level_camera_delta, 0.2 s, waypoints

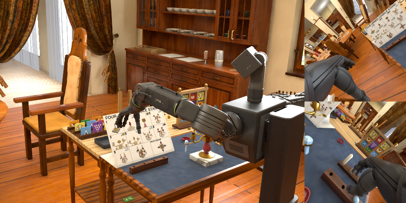R 592 759 2114, -2 100 0, -70 -2 72, 34, tips 13 16 104, 21 63 106, 5 63 106, -9 34 55, -19 34 49. L -73 513 1347, 0 100 0, 71 0 -70, 81, tips 13 10 103, 18 -89 104, 3 -90 105, -11 -90 102, -24 -88 86. Base. Camera 918, 1 28 96, 100 -3 0

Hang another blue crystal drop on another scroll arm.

R557552556501511498500t500500500i500500500m500500500r500500500l500500500 L500500500 B500500500
